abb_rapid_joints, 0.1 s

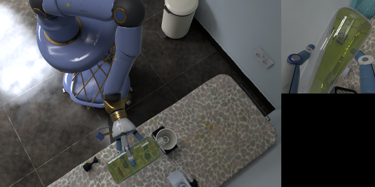R joints -82 67 -38 119 27 -71 -141, 525 399 922, 85 52 -3, -10 11 -99, 82, tips 0 -42 155, 41 33 153, -41 33 152. Torso joints 529. Camera 515 429 1729, -28 -6 -96, -19 98 -1
MoveAbsJ [-81.7,67.0,-38.4,118.6,27.1,-70.9,-140.8], vmax, fine, tool0;
g_MoveTo 82.4;
Set_thumb [0.0,-42.4,154.7];
Set_index [40.6,33.3,152.8];
Set_middle [-41.0,33.0,152.3];
Set_torso [529.3];

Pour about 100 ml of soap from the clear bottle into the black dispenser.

MoveAbsJ [-81.8,66.8,-38.4,118.8,27.1,-70.9,-140.8], vmax, fine, tool0;
g_MoveTo 67.4;
Set_thumb [0.0,-10.4,147.9];
Set_index [27.2,10.5,151.7];
Set_middle [-27.7,11.5,151.5];
